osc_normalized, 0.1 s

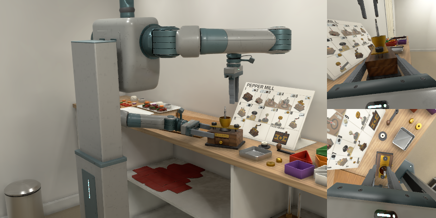R 544 -151 225, 1 0 -100, -93 -37 -1, 38. L 493 -79 58, 40 -91 -9, -92 -40 0, 100. Base. Camera -842 -1400 607, 59 78 -22, 79 -61 -3

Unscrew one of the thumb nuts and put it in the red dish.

[-0.070, 0.103, 0.015, 0.006, 0.000, -0.029, 0.41, 0.000, 0.000, 0.000, 0.000, 0.000, 0.000, -0.41, 0.000, 0.000, 0.000]
